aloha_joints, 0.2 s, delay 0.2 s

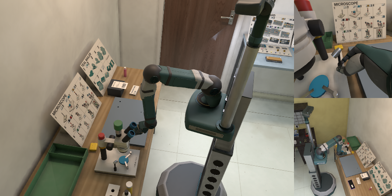R joints -28 67 120 -61 59, 488 271 61, 16 67 -72, 97 -26 -3, 3, tips 16 34 124, 16 59 126, 7 45 62. Torso joints 779. Base. Camera 42 1157 1321, 23 -71 -66, -94 -34 4
[-0.491, 1.167, 2.098, -1.057, 1.029, 0.03, 0.016, 0.034, 0.124, 0.016, 0.059, 0.126, 0.007, 0.045, 0.062, 0.779, 0.000, 0.000, 0.000]

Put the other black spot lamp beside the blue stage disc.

[-0.496, 1.190, 2.090, -1.096, 1.011, 0.00, 0.018, 0.049, 0.118, 0.018, 0.043, 0.120, 0.007, 0.045, 0.062, 0.779, 0.000, 0.000, -0.001]
